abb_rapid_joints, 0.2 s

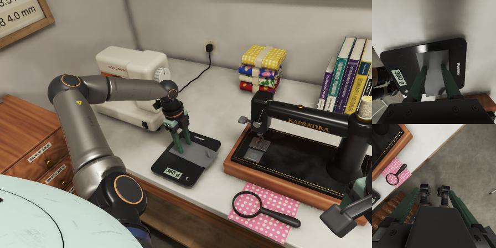R joints 107 -1 -68 70 99 -115 76, 409 37 1030, 0 0 -100, 0 -100 0, 80. L joints 40 118 -70 99 116 -60 -72, 228 583 783, 7 -8 -99, 76 64 0, 36. Torso joints 214. Camera 178 -86 1468, 8 75 -66, 97 -22 -14
T_ROB_R: MoveAbsJ [106.8,-1.3,-68.2,69.6,99.4,-115.3,76.3], vmax, fine, tool0;
T_ROB_R: g_MoveTo 80.0;
T_ROB_L: MoveAbsJ [39.6,118.0,-69.8,99.4,115.8,-59.9,-72.4], vmax, fine, tool0;
T_ROB_L: g_MoveTo 36.4;
Set_torso [214.0];

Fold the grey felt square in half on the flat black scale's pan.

T_ROB_R: MoveAbsJ [106.9,-1.4,-68.2,69.5,99.4,-115.4,76.3], vmax, fine, tool0;
T_ROB_L: MoveAbsJ [39.8,118.6,-71.2,98.3,116.9,-59.8,-72.1], vmax, fine, tool0;
